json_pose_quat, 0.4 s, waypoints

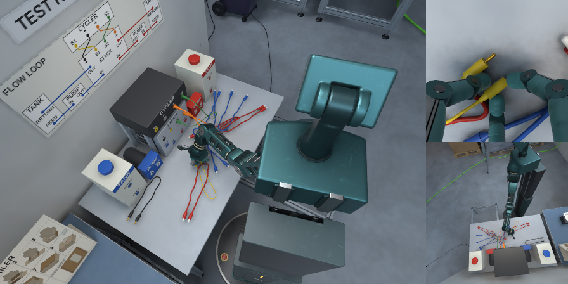R 289 399 837, 8 6 -99, 89 -45 5, 21, tips 0 -18 153, 18 11 152, -15 9 153. Base. Camera -257 102 2055, 47 18 -86, 25 -96 -6
{"arm": {"position": [0.289, 0.399, 0.837], "rotation": [0.004, -0.851, -0.523, -0.050], "gripper": 0.021, "thumb": [0.000, -0.018, 0.153], "index": [0.018, 0.011, 0.152], "middle": [-0.015, 0.009, 0.153]}, "base": [0.000, 0.000, 0.000]}

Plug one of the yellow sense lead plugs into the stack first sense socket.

{"arm": {"position": [0.287, 0.398, 0.831], "rotation": [0.004, -0.850, -0.523, -0.056], "gripper": 0.002, "thumb": [0.000, -0.011, 0.151], "index": [0.014, 0.008, 0.150], "middle": [-0.009, 0.005, 0.150]}}
